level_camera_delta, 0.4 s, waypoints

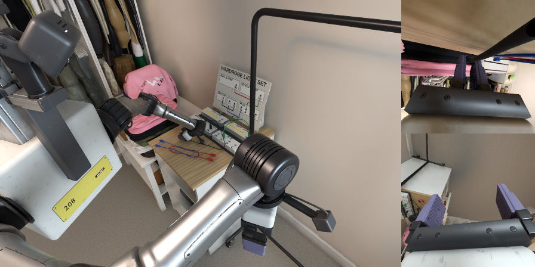R 68 441 244, 0 100 0, -40 0 -92, 94. L -227 902 1106, -71 59 38, -46 2 -89, 12. Base. Camera 937, -7 63 78, 99 12 0

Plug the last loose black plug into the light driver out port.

R500500500 L505441508502488478488 B500500500
